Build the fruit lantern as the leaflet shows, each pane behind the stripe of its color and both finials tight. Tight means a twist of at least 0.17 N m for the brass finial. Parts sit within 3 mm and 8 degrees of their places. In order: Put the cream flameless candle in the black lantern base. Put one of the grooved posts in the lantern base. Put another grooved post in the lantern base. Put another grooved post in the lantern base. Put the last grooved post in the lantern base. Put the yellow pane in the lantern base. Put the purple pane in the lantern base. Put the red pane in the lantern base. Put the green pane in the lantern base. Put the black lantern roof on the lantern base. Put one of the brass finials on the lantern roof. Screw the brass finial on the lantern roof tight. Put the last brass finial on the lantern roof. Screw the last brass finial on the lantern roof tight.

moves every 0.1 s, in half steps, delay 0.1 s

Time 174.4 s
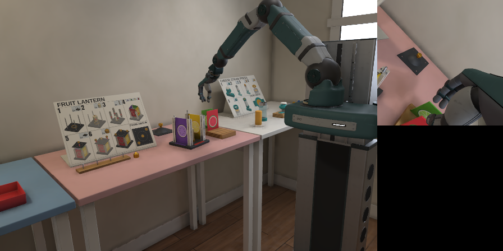C514 R522557633506600504435501576022t515528624i522565626m504565625e584458550

B473500506
B478500506
B484500504
B491500502
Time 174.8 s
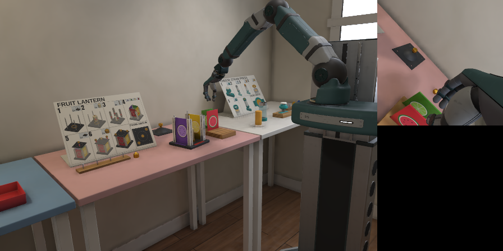C514 R528557638506600504434501575022t515528624i522565626m504565625e590458555

hold
hold
hold
hold
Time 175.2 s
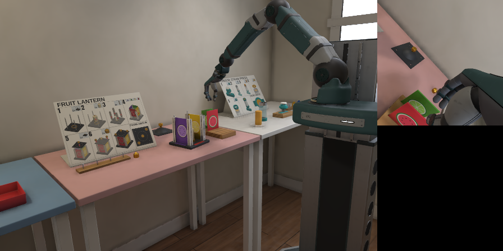C514 R528557639506600504434501575022t515528624i522565626m504565625e592458556

hold
hold
R501538506
R502578512501502502500
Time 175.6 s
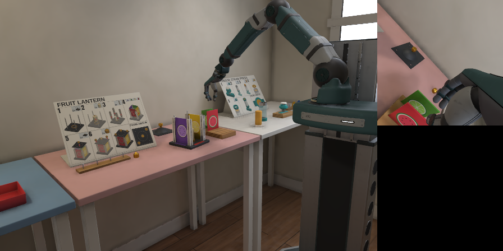C514 R528557639506600505434500575022t515528624i522565626m504565625e591458556

R500596509
R499590503
R501560497
R502528499
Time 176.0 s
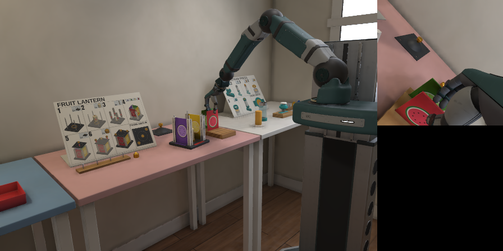C514 R528576640505600504434500575022t515528624i522565626m504565625e587467563

R500512500
R500506500
hold
hold
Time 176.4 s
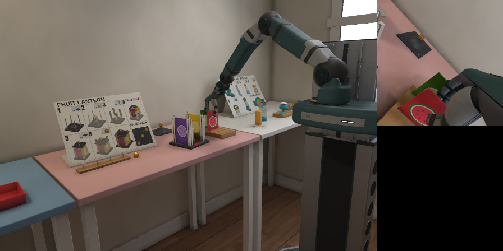C514 R528579640505600505434500575022t515528624i522565626m504565625e586469564

R500500500
hold
Rt500505500i499494500m500495500
hold
Rt500505500i500493499m500495500
Rt500504500i500493499m500495500
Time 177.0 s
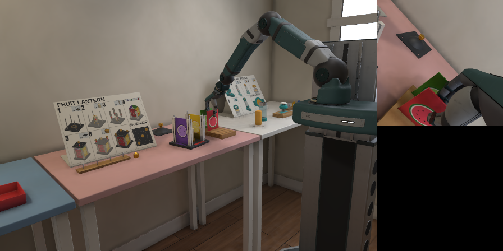C514 R528579640505600505434500575013t515532624i521560626m504561625e586469564

Rt500504500i500494500m500495500
Rt500504500m500495500
Rt500504500i500495500m500495500
Rt500504500m500495500
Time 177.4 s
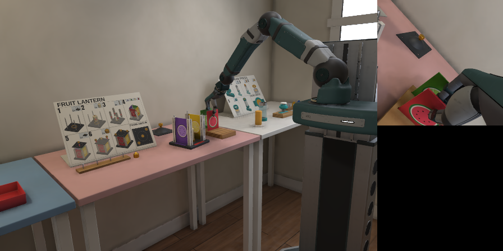C514 R528579640505600505434500575003t515537624i521554626m504555625e586469564

Rt500501500i500498500m499500500
R500492500t501505498i500497498m500500499
R500478500t501507498i500495498m500499499
R500448500t501507498
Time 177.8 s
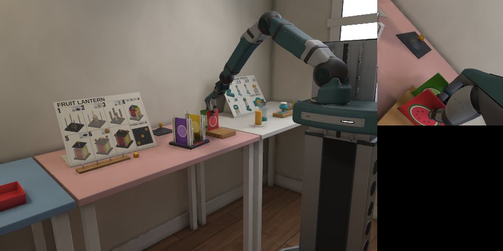C514 R528578640505600505434500575000t515538624i521552626m504553625e586469564

R501418497t500507498i499494498m500497499
R501402497
R500400500i499495498
R499398503
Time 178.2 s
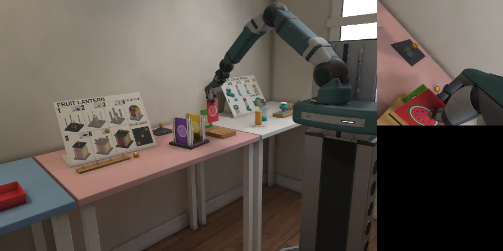C514 R528560640505600505434499575000t515538624i521552626m504553625e590461559

R500400500
R494404488500498500500
R485414472500494500500
R474446446500490500500
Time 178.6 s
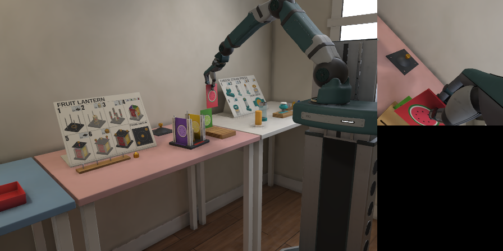C514 R527540638505600505433499575000t515538624i521552625m504553625e594454552

R466478421500486500500
R463496407501484502500
R464500404501484502500
R467502402501484502500
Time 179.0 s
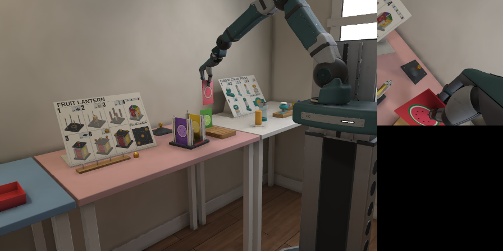C514 R521535622503600507426498568000t515538624i521552625m504553625e596447543

R471502400501484502500
R473502399501484502500
R476500402500484500500
R483500419500486500500
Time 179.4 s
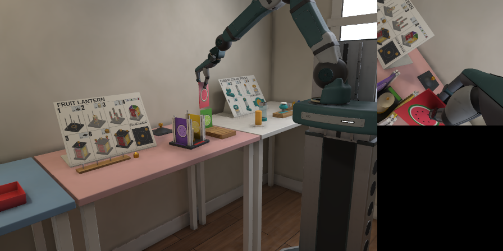C514 R515535599501600508418496557000t515538624i521552625m504553625e599442531

R489502440500490500500
R493502465
hold
R496498497500500500500
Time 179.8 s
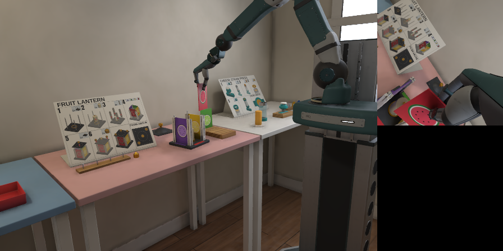C514 R513536591500600508415496553000t515538624i521552625m504553625e600441528

hold
hold
hold
B504500497
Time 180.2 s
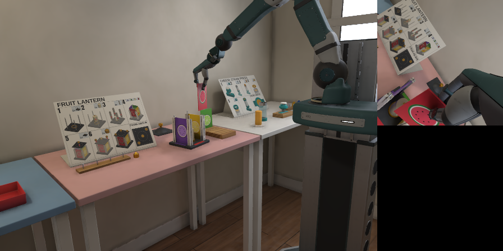C514 R513535591500600508415496553000t515538624i521552625m504553625e600441528

B515500489
B531499477
R495502496 B544499467
R496502497 B553498462
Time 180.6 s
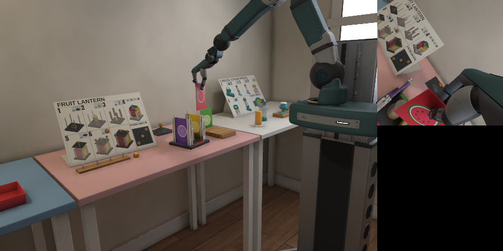C514 R510535591501600508418496557000t515538624i521552625m504553625e596441525

B556498459
B553498461
B544499468
B531499478
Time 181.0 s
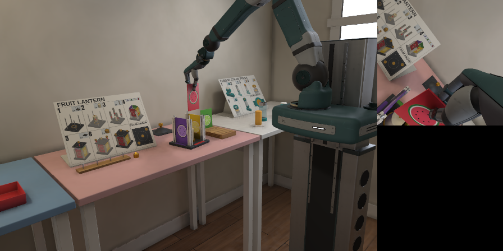C514 R501536591502600508425496566000t515538624i521552625m504553625e579441516

B516500489
R503498501
hold
hold
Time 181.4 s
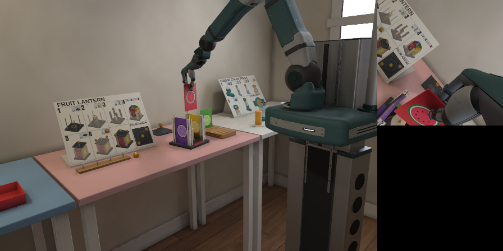C514 R499536591502600508427496568000t515538624i521552625m504553625e572441513

hold
R500500500
hold
hold
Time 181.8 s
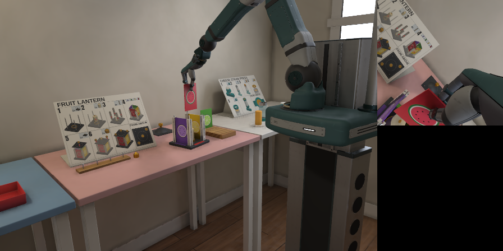C514 R499536591502600508427496568000t515538624i521552625m504553625e573441513

hold
R517506489502500499500
R534514478504498500500
R530526480t502507498
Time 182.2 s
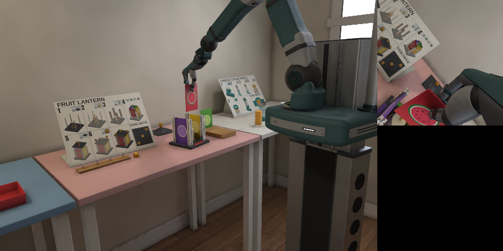C514 R501537590502600509426495568000t515538624i521552625m504553625e573440512

R515538490
R504534498
R503518501500500500500
R504506498
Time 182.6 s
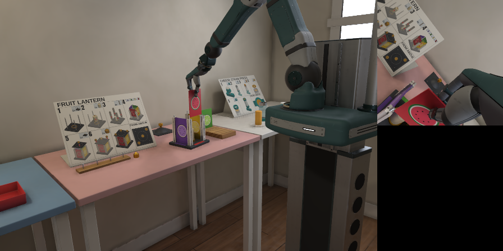C514 R504543588502599510426495567000t515538624i521552625m504553625e574440512

R502504499
hold
hold
hold
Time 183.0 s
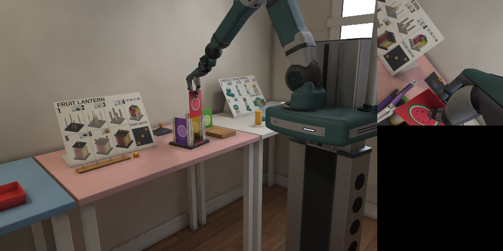C514 R504544588502599510426494567000t515538624i521552625m504553625e574440512

hold
hold
R497500499502498499500
R496500497502496499500
R498504496
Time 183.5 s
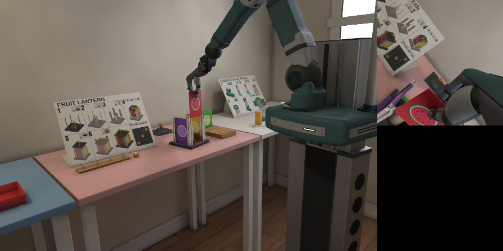C514 R504544588502599511426494567000t515538624i521552625m504553625e574440512

R499506498
R500510500
R500510500
R500506500
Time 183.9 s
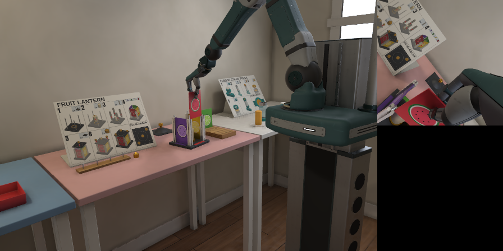C514 R504545587502599511425494566000t516538624i521552625m504553625e573440513

R500502500
hold
hold
R500506500t500508498i500496499
R500514500
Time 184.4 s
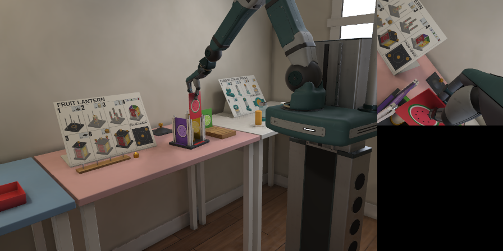C514 R504546587502599511425494566000t516538624i521552625m504553625e573441513

R500528500
R501538502
R501546502
R501552502
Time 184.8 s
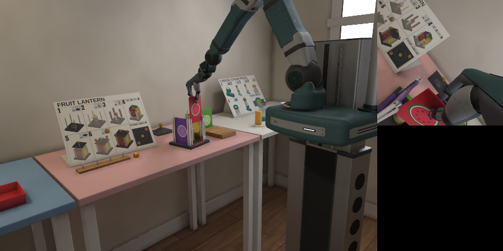C514 R504551587502599511425494566000t515538625i522552626m504553625e570442516

R500558500
R500562500
R502562499
R503560501
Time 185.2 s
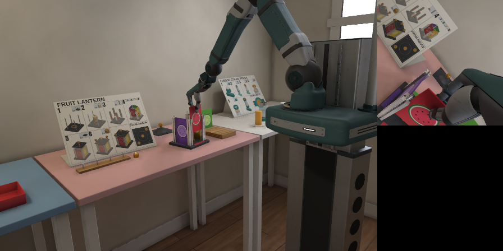C514 R504564588502599511425494566000t515538625i522552626m504553625e565447522

R500550500
R500538500
R500524500
R500514500
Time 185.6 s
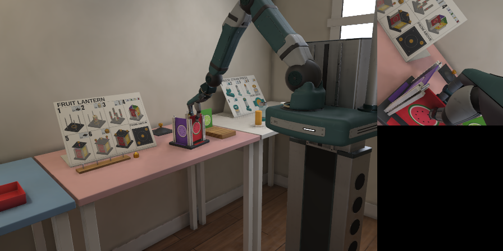C514 R504575588502599511425494566000t515538625i522552626m504553625e560452528

R500508500
R500504500
hold
hold
